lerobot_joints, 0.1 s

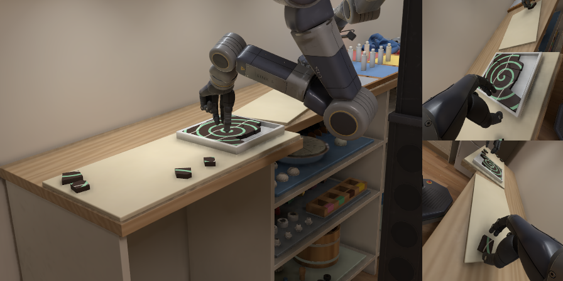R joints 47 69 -9 2 41 -93 -127, 484 -504 44, 1 1 -100, 24 97 1, 48, tips 15 16 125, 23 78 126, 6 78 125, -10 40 66, -21 39 59. L joints 56 -21 -50 123 11 -82 -45, 361 111 88, 2 -1 -100, -83 56 -2, 45, tips 15 -16 124, 24 -76 125, 6 -77 125, -10 -40 66, -21 -39 59. Torso joints 695. Base. Camera -543 1140 532, 64 -69 -34, -74 -67 -4
{"right_j1.pos": 46.7, "right_j2.pos": 69.1, "right_j3.pos": -9.3, "right_j4.pos": 2.0, "right_j5.pos": 40.6, "right_j6.pos": -92.9, "right_j7.pos": -127.4, "right_grip.pos": 50, "right_thumb_x.pos": 15.2, "right_thumb_y.pos": 15.6, "right_thumb_z.pos": 124.7, "right_index_x.pos": 23.5, "right_index_y.pos": 78.3, "right_index_z.pos": 125.7, "right_middle_x.pos": 6.4, "right_middle_y.pos": 78.1, "right_middle_z.pos": 125.2, "right_ring_x.pos": -10.1, "right_ring_y.pos": 39.8, "right_ring_z.pos": 66.4, "right_little_x.pos": -20.8, "right_little_y.pos": 39.4, "right_little_z.pos": 59.4, "left_j1.pos": 56.5, "left_j2.pos": -21.3, "left_j3.pos": -50.0, "left_j4.pos": 123.2, "left_j5.pos": 10.7, "left_j6.pos": -81.5, "left_j7.pos": -45.3, "left_grip.pos": 47, "left_thumb_x.pos": 15.3, "left_thumb_y.pos": -16.5, "left_thumb_z.pos": 124.3, "left_index_x.pos": 24.0, "left_index_y.pos": -76.4, "left_index_z.pos": 125.3, "left_middle_x.pos": 6.4, "left_middle_y.pos": -77.3, "left_middle_z.pos": 125.4, "left_ring_x.pos": -9.8, "left_ring_y.pos": -40.4, "left_ring_z.pos": 66.0, "left_little_x.pos": -21.4, "left_little_y.pos": -38.7, "left_little_z.pos": 59.5, "t1.pos": 695.0, "forward.pos": 0.0, "left.pos": 0.0, "turn_left.pos": 0.0}

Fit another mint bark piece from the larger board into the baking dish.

{"right_j1.pos": 46.7, "right_j2.pos": 69.1, "right_j3.pos": -9.3, "right_j4.pos": 2.0, "right_j5.pos": 40.6, "right_j6.pos": -92.9, "right_j7.pos": -127.4, "right_grip.pos": 50, "right_thumb_x.pos": 15.1, "right_thumb_y.pos": 15.3, "right_thumb_z.pos": 124.7, "right_index_x.pos": 23.5, "right_index_y.pos": 78.1, "right_index_z.pos": 125.7, "right_middle_x.pos": 6.5, "right_middle_y.pos": 78.0, "right_middle_z.pos": 125.2, "right_ring_x.pos": -10.2, "right_ring_y.pos": 39.7, "right_ring_z.pos": 66.5, "right_little_x.pos": -20.6, "right_little_y.pos": 39.4, "right_little_z.pos": 59.5, "left_j1.pos": 56.4, "left_j2.pos": -25.6, "left_j3.pos": -47.4, "left_j4.pos": 125.5, "left_j5.pos": 5.8, "left_j6.pos": -77.9, "left_j7.pos": -42.0, "left_grip.pos": 47, "left_thumb_x.pos": 15.2, "left_thumb_y.pos": -16.2, "left_thumb_z.pos": 124.2, "left_index_x.pos": 23.9, "left_index_y.pos": -76.5, "left_index_z.pos": 125.3, "left_middle_x.pos": 6.3, "left_middle_y.pos": -77.3, "left_middle_z.pos": 125.4, "left_ring_x.pos": -9.8, "left_ring_y.pos": -40.5, "left_ring_z.pos": 65.5, "left_little_x.pos": -21.2, "left_little_y.pos": -39.1, "left_little_z.pos": 59.1, "t1.pos": 695.0, "forward.pos": -0.2, "left.pos": 0.0, "turn_left.pos": 0.0}
